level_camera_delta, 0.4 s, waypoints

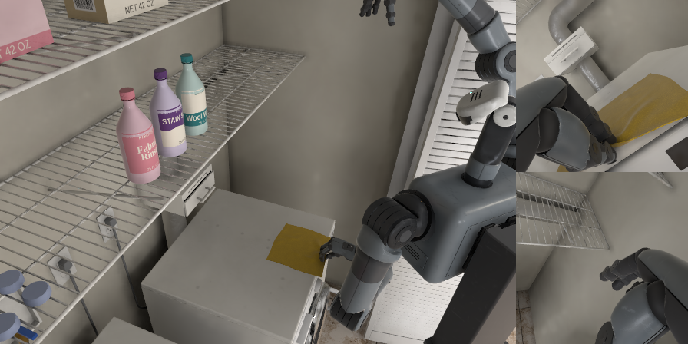R 350 263 1144, 0 100 0, -38 0 92, 96, tips 17 -13 122, 29 106 124, 6 107 125, -18 107 121. L 265 1090 981, -51 83 23, 76 56 -32, 0, tips 16 -36 125, 24 -49 125, 6 -50 126, -13 -47 121. Camera 1955, 0 58 81, 100 -1 0

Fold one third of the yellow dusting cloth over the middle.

L497498501487504473500t502483495i499507497m500505498r500500500
